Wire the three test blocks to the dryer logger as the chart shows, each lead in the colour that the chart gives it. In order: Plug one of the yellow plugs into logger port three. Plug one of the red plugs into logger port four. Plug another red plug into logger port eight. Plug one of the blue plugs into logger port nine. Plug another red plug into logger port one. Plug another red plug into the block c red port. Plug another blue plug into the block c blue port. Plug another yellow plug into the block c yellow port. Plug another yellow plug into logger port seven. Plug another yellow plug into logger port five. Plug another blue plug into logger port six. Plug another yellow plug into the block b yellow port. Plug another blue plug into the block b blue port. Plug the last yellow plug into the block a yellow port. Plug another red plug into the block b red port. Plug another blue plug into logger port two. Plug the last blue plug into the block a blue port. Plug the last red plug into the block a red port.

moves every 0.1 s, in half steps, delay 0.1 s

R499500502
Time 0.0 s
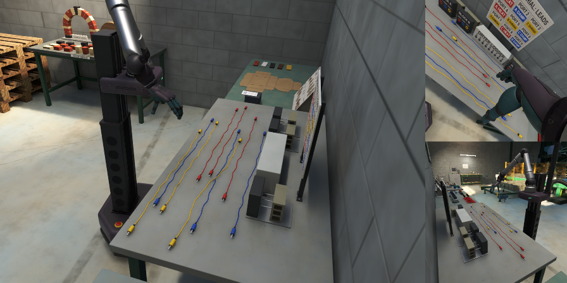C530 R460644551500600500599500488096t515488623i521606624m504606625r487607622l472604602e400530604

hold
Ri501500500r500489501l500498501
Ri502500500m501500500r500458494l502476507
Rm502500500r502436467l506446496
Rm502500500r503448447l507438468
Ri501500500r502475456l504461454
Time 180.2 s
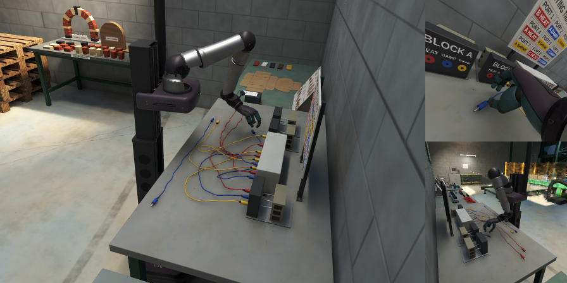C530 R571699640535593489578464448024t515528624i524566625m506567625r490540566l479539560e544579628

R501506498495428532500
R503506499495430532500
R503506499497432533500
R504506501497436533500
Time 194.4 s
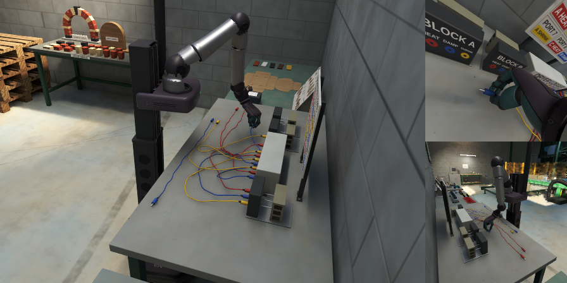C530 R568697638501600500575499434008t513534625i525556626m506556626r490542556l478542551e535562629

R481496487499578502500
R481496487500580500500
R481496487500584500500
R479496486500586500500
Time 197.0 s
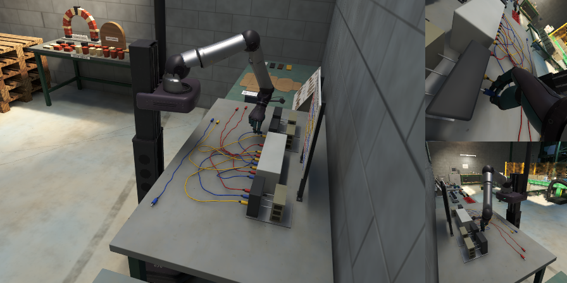C530 R575701626500600500454500411008t513534625i525556626m506556626r490542556l478542551e547579615

R520498492
R513498494
hold
hold
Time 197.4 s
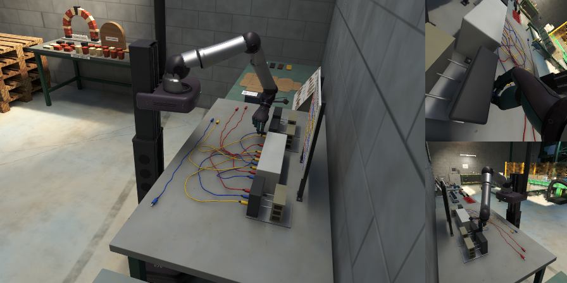C530 R579700625500600500454500411008t513534625i525556626m506556626r490542556l478542551e548580614

hold
Rt504523492i497488495m499490495r500501500
R501498498t504524491
R503498497m499489494
R505498498i496488495
R508498496
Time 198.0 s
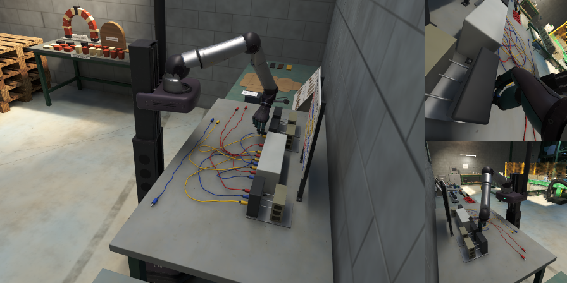C530 R579700625500600500454500411007t512534625i525555626m506556626r490543556l478542551e548580614

R510498495
R512496496
R516496497
R516496497
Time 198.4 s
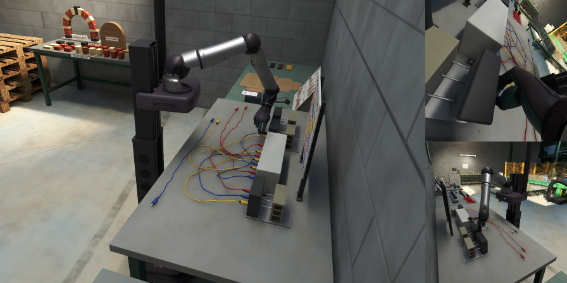C530 R581700625500600500454500411007t512534625i524556626m506555626r490543556l478542551e548581614

R520496496
R525496496e502508507
R527496496
R522496497
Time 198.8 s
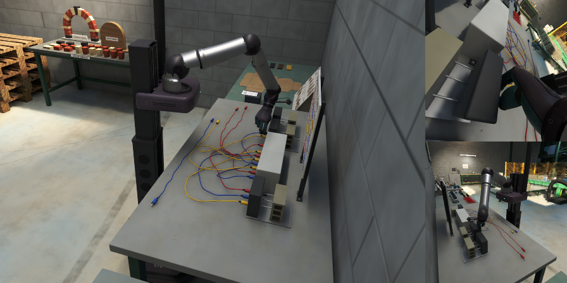C530 R582700625499600500454499411007t509535624i524557626m506556626r490543556l478542551e548582615

hold
hold
hold
R503498499t507520493i497488495m500491495r500500501l501499501
R492500499t506509497i499497498m500498498r500499502
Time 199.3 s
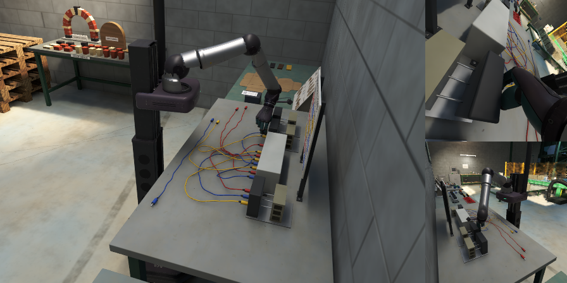C530 R583700624500600500454500411007t510535624i524557626m506556626r490543556l478542551e548582615

R491500501t505497499i500506499m501507499r500498505l501497505
R491498501t505492500i500509499m500510500r500498509l501498508
R484486503t505491500i500509499m500510500
R472472507t503492501i500506500m500505501
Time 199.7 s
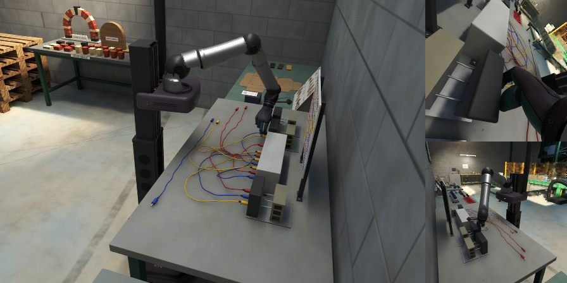C530 R582700625500600500454500411018t514531624i524563625m506564625r490541563l479539557e548581615

R447456518500496500500t500498500i500502500
R424448531499490502500i500499500
R403450549500468500500m500499500
R390462561500446500500
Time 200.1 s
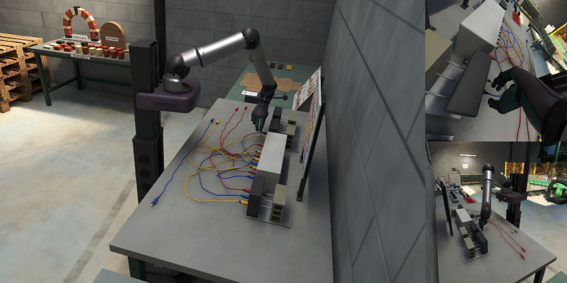C530 R575694628500600500456500410026t515526624i524567625m506567626r490541566l479539559e545574615

R388476567500426500500e449440561
R394488567499418502500e449452567
R402494563499414502500
R407498561499412502500
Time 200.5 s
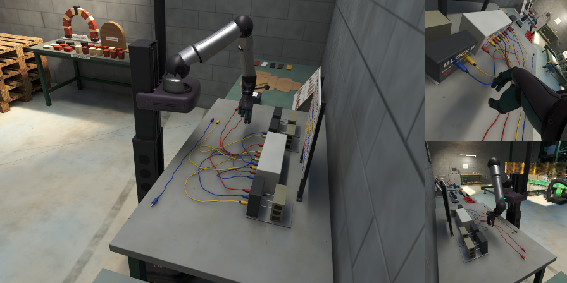C530 R555689640500600500499500400025t515527624i524566625m506566626r490541566l479539559e535562627

R411498560500410500500
R411500560500410500500
R411502560502412501500
R409504562502412501500
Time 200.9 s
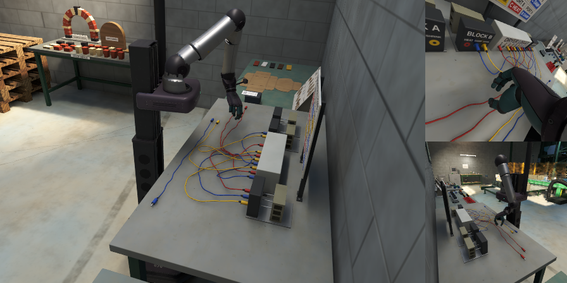C530 R540690651500600500550500413025t515527624i524566625m506566626r490541566l479539559e527558638

R404510562500416500500
R404520564500422500500
R418538554500434500500
R437554542500450500500
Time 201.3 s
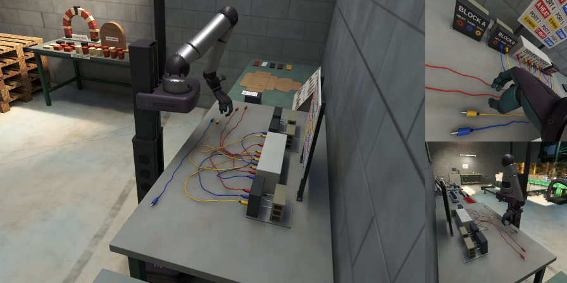C530 R524692662500600500585500447025t515527624i524566625m506566626r490541566l479539559e520560650

R462558523502470501500
R482550511
R494532500
R499516497
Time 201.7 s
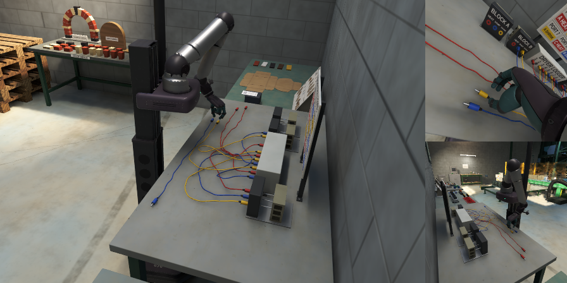C530 R518700666499600500593500463025t515527624i524566625m506566626r490541566l479539559e519567657

hold
hold
hold
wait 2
R503512499499502497500
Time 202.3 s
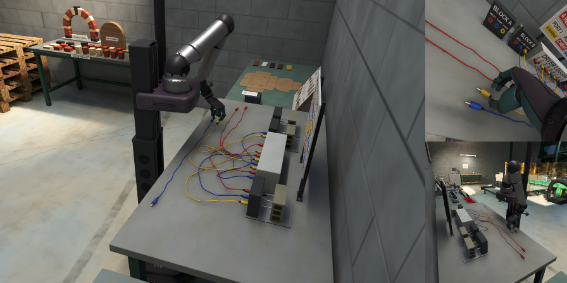C530 R518703666499600500593501463025t515527624i524566625m506566626r490541566l479539559e519569658

R507526498
R505536498
R503534497
R501526498
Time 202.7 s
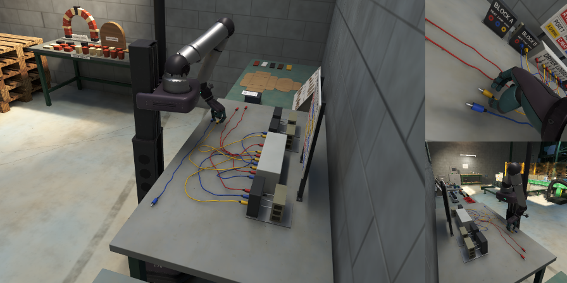C530 R519708666500600499593500462025t515527624i524566625m506566626r490541566l479539559e520574660

R499516497
hold
hold
R498500499
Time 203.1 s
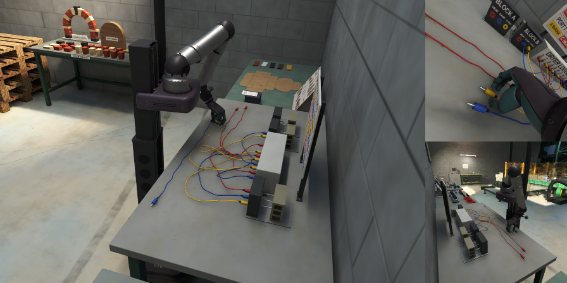C530 R519710666500600500593499462025t515527624i524566625m506566625r490541566l479539559e520576661

Rt500506499i499498500m500497499r500500499l500500499
Rt501512497i499495499m500494498r500500497l500500497
Rt501514496i499494498m500493497
Rt500496502i500502501m500503501r500500501l500500501
Rt499490503l500500502
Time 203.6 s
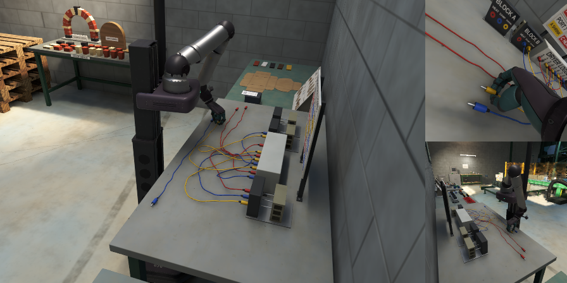C530 R519710666500600500593499462012t515536622i523563624m506561624r490541563l479539557e520577661

Rt499489503i501505502
R499500497t500493501i501503500r500500501l500500501
Rt500495501
Rt500505500i500494500m500495500
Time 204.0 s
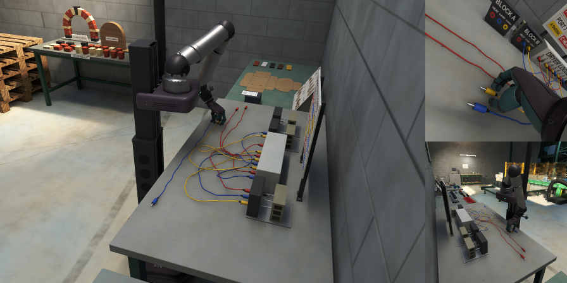C530 R520710666500600500593499462024t515528624i524567626m506566626r490541565l478539559e520576661

Ri500495500
Rt500506500i499495500m500494500l501500500
Rt500506500i500494500m500494500
Rt500506500m500494500
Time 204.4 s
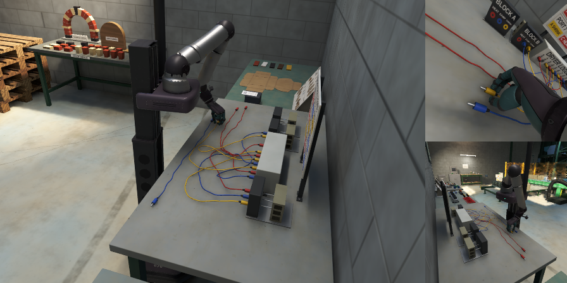C530 R519710666500600500593500462015t515531625i524561626m506560626r490541566l479539559e520576661

Rt500507500i500494500m500494500
Rt500503499i500498499m500494499
Rt501507498i499496499m500498499
Rt501514495i499494498m500496497r500500499l500500499
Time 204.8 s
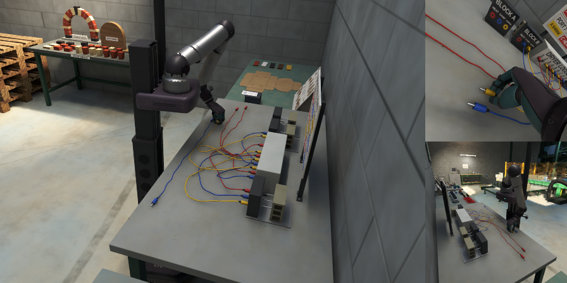C530 R519710666500600500593500462010t515532626i524558626m506555626r490541566l479539559e520576661

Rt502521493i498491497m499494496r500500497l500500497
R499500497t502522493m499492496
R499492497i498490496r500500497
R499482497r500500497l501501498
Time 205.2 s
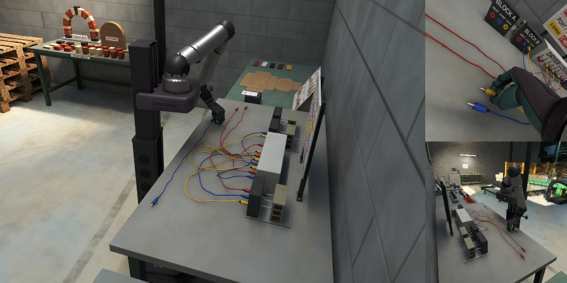C530 R519709666500600500593500462008t514534625i524558626m506556625r490541563l479539557e520576661

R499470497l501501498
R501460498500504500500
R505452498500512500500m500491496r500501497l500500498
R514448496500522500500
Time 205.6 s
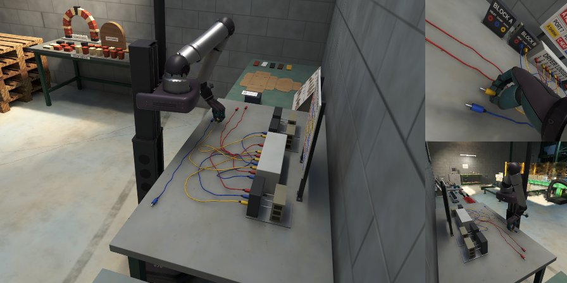C530 R520704666500600500592500460008t514534625i525558626m506556626r490541560l479540554e520570658

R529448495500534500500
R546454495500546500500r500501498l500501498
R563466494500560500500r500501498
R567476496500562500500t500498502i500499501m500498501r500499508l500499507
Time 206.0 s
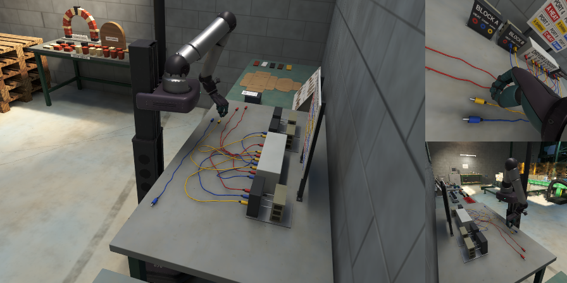C530 R527696665500600500579499439000t515545622i523552624m506551624r490542557l478541552e522564650

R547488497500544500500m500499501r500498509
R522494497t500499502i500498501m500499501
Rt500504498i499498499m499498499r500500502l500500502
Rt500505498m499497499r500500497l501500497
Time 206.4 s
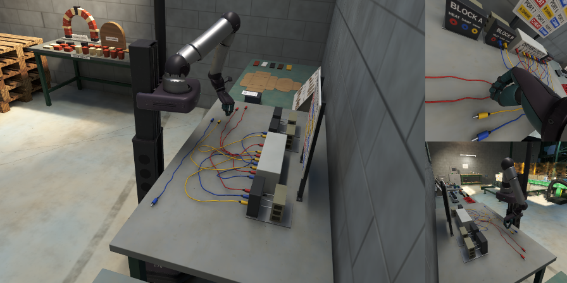C530 R533694665500600499566500425000t515542625i524552626m507551625r490540566l478539560e525564647

Rl501500497
R489504501t500502500i500499500m500499500r500500498l501500498
R473514504500498500500t500495500i501505500m501506500r500500501l500500501
R465522505500482500500t500487500i501511500m501513500r500500502
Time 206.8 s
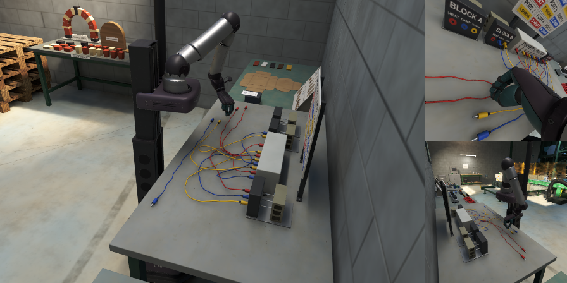C530 R532695665500600500566499425000t515542624i524553625m506551625r490540563l479539557e525564647

R465522505500456500500t500485500i501513500m500515500l500500502
R467520503500434500500i500510500r500500502
R469516504502424501500l500500501
R466518505502434501500i499502500m500501500
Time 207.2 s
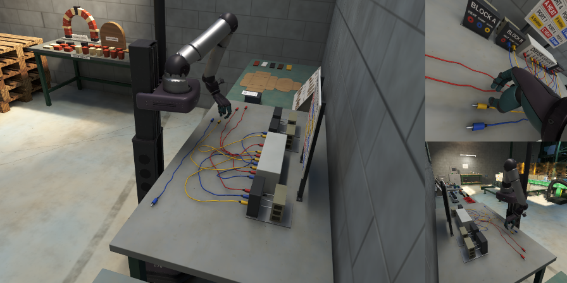C530 R526699667500600499586500449024t515528624i524566625m506566625r490540566l479539559e522566653

R460522505502456501500
R463522504
R476514502500492500500
hold
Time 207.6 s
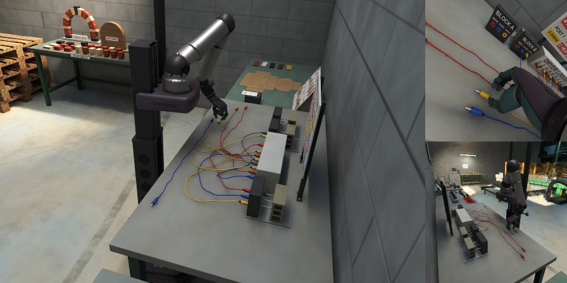C530 R521702668500600500594500467025t515527624i523566625m506566625r490540566l479539559e520568656

R496500499
hold
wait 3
R503514499
R504528499501502498500
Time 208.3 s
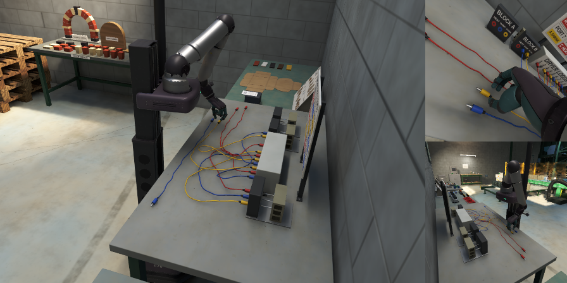C530 R521703668500600500594500467025t515527624i523566625m506566625r490540566l479539559e520569657

R503536499
R501534498
R499526497
R498516499
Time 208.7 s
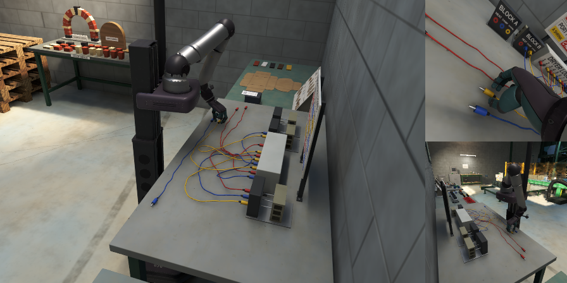C530 R521708668500600500594500466025t515527624i523566625m506566625r490540566l479539559e520574660

R498508499
hold
hold
Rt500504500i500497500m500495500
hold
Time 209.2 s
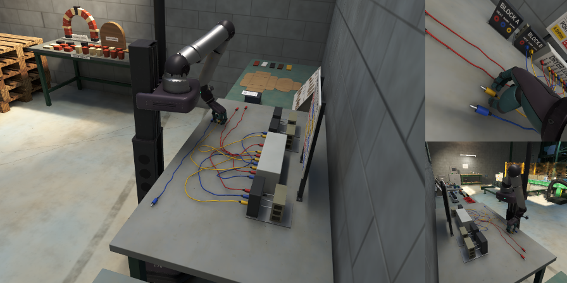C530 R521710668500600500594500466024t515527624i523566625m506565625r490540566l479539559e521576661

Ri500497500m500495500
Rt500505500i500496500m500495500
Rm500495500
Rt500505500i500496500m500495500
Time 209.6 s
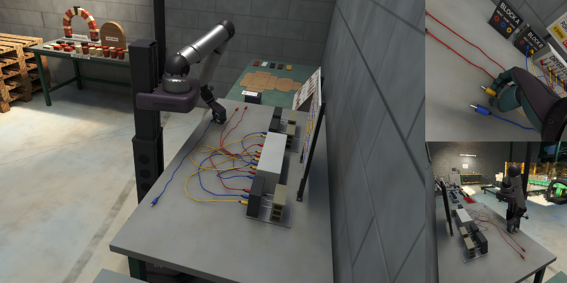C530 R521710668500600500594500466016t515530625i523561625m506559625r490540566l479539559e521576660

Rt500506500i500496500m500495500
Rt500506500m500495500
Rt500505500i500496501m500495500
Rt501507498i500499500m500498499
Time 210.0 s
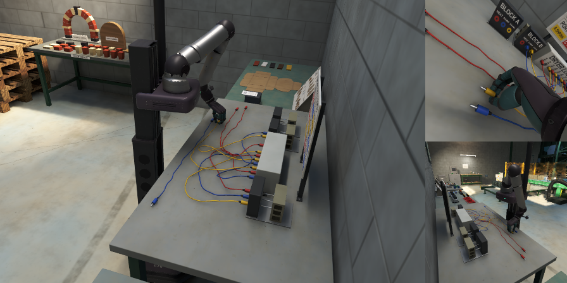C530 R521710668500600500594500466011t515531626i524558626m506554626r490540566l479539559e521576660

Rt501513496i499496498m500496497r500500498l500500498
Rt502520493i499494497m499494496r500500497
Rt502520493i499493497m499492496l501500497
R501496498t502520493i499492497m499491496r500500497
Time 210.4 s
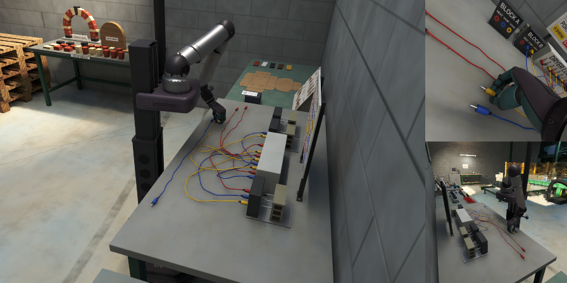C530 R521710668500600500594500466008t515533625i524558625m506554625r490540563l479539557e521576660

R501486498r500500497l501501498
R501472498l501500498
R499462497500502500500r500500497l500500498
R501454496500510500500
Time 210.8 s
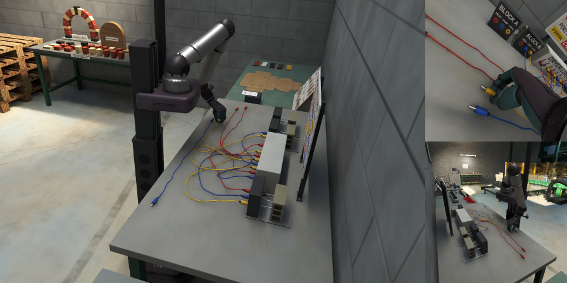C530 R521706668500600500594500466008t515534624i524558625m506555626r491540560l479540555e520573659

R510448497500520500500r500500497l500500498
R525448496500532500500
R540452495500544500500
R556462492500558500500r499501499l500501499
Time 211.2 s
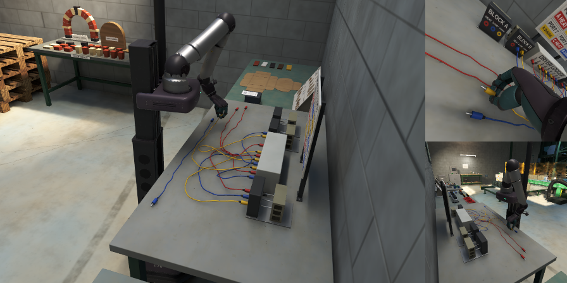C530 R525698667501600500587500451008t515534624i524558625m506555626r491540558l479540553e521565653

R568472492500570500500
R575484490500578500500
R580492489500584500500r500501499l500501499
R580500489500586500500
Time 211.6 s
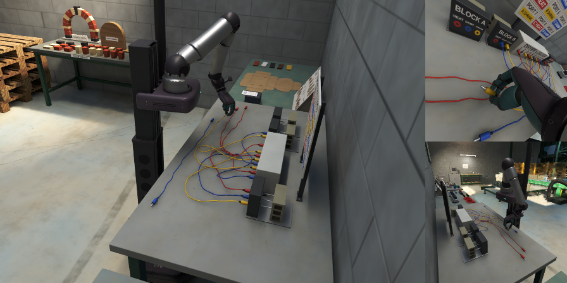C530 R536694666501600500563499422008t515534624i524558625m506555626r490541557l479541552e525565648

R582504490500588500500
R584506489500588500500r500502499l500501499
R587506488500584500500
R586506490500576500500
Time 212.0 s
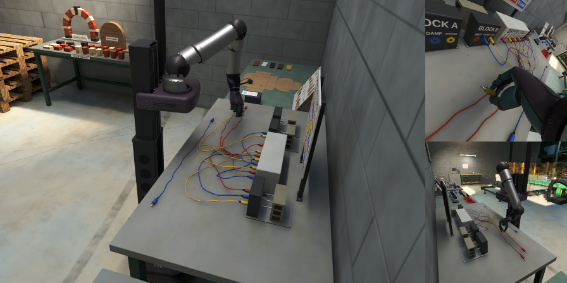C530 R552695665500600499510499400008t515534624i524558625m506555626r490542556l478542551e536574641

R582506490500564500500
R571506491502544501500
R554504491502524501500
R532502494
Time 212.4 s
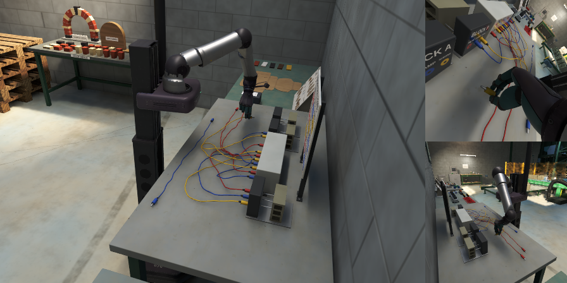C530 R565697663500600500479500402008t515534624i524558625m506555626r490543556l478542551e541582637

hold
hold
R501498498501500498500
hold
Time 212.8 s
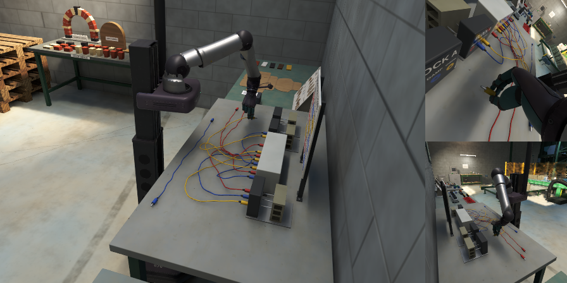C530 R567697663500600500478500402008t515534624i524558625m506555626r490543556l478542551e541582636

hold
hold
R516506491500502500500e502512505
R537512485500506500500
R560518479500508500500
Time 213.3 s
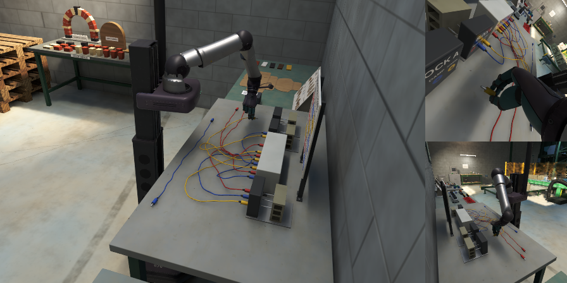C530 R570698662500600500477500403008t515534624i524558625m506555626r490543556l478542551e542584637

R572518474500508500500
R572516474500506500500
R563510477
R548504483
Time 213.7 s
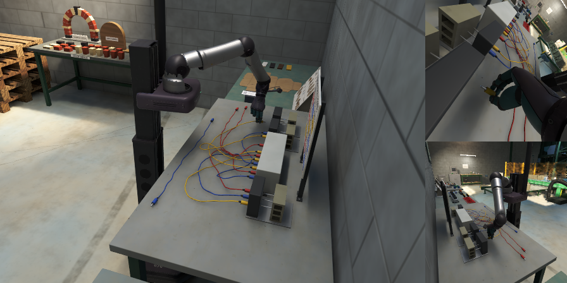C530 R582701659499600500473500404008t515534624i524558625m506555626r490543556l478542551e545591635

R534500486
R527498490
R520498492
hold
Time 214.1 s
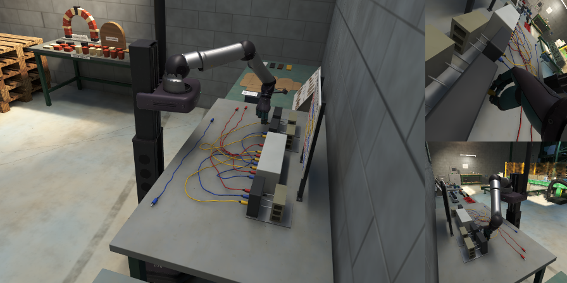C530 R588701657500600500473500404008t515534624i524558625m506555626r490543556l478542551e546594634

hold
R501498498
hold
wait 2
R501496498t502521493i498491497m499490495
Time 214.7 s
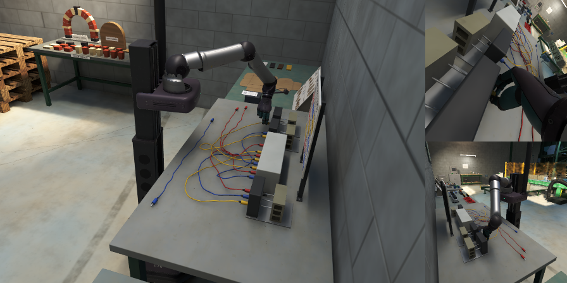C530 R588701657500600500473500404008t515534624i524558625m506555626r490543556l478542551e546595634

R501496496
R503496497t503522492
R506496496i498490496m500489494
R508496496
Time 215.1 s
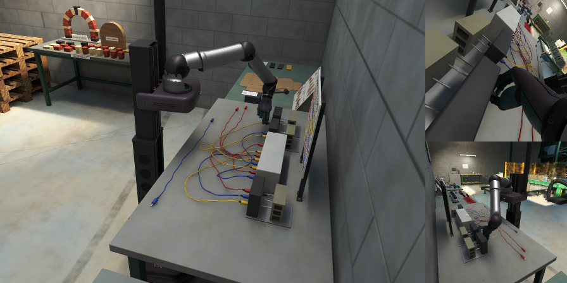C530 R589701657500600500473500404008t514534624i524558625m505555626r490543556l478542551e546595634

R510496495
R515496494
R515496494
R516496495
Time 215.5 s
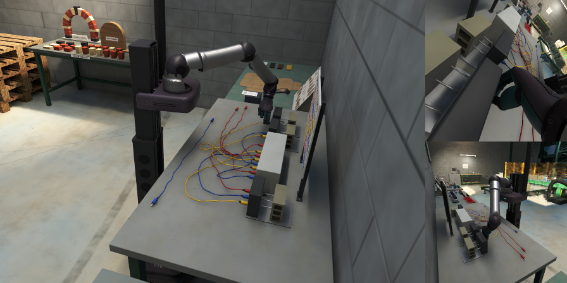C530 R590701656499600500473500404008t514534625i523558625m507555626r490543556l478542551e546596634

R521494495
R525494494
R527494495
R521496495
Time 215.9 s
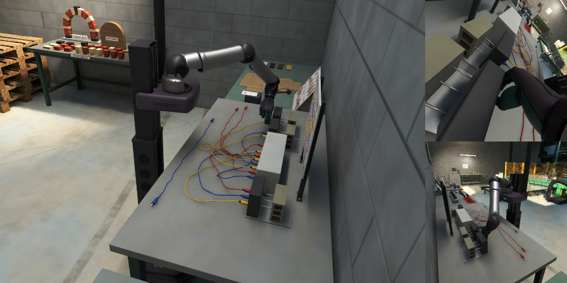C530 R592700656498600500473499404008t513534624i523559625m506555626r490543556l478542551e546598634

hold
hold
hold
R503498497t502511497i499495499m500494498
R490500499t501500500i500499500m500499500
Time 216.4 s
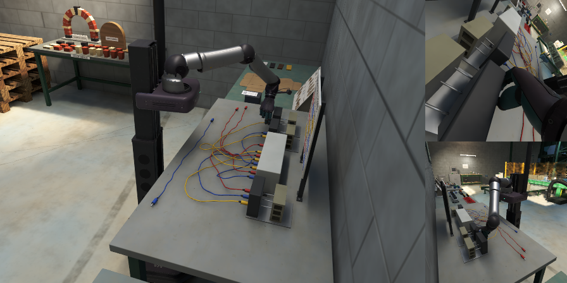C530 R592700656499600500473499404008t513534624i523559625m506555626r490543556l478542551e546598634

R487500500t500498500i500502500m500502500
R487498500t500496500i500504500m500504500
R482488502t500493499i500509499m500512499r500499502l500499501
R470472509t501493500i500507500r500497503l501497503e491466507
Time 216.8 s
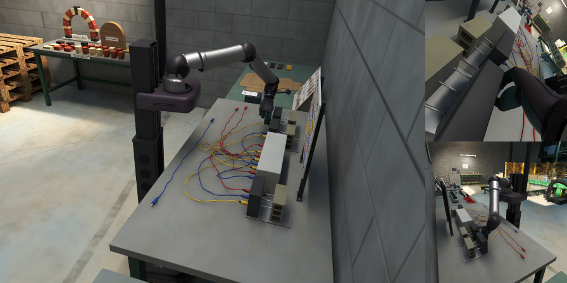C530 R591700656500600500473500404017t514530624i523563625m506560626r490543556l478542551e546595633

R450454527500496500500t501496500i500503500m500507500r500498506l500499504
R432444550500488500500t501500500r500499504l501498504
R419448582500466500500r500500503l501499506
R415462604500442500500m500499500r500500502
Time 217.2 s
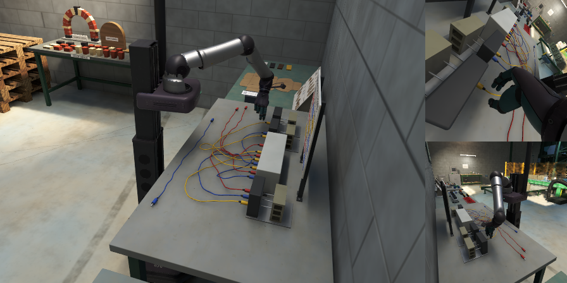C530 R581692664500600500480500402026t515527624i523567625m506567626r490540561l479539556e542585637

R420478614500422500500r500500502
R429490615500412500500r500500502
R435496609500408500500r500500502l500500501
R439498608500408500500r500500502e448480558
